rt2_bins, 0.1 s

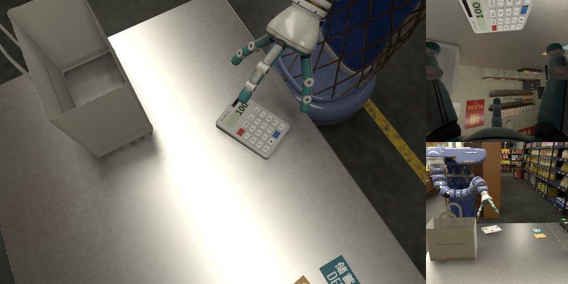R 673 356 157, 66 29 -69, -3 93 36, 142, tips 0 -100 136, 81 46 141, -71 41 146. Camera 871 581 671, -13 -32 -94, -88 47 -4

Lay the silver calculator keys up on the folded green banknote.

1 128 128 128 128 128 128 0 128 128 128 128 128 128 128 128 128
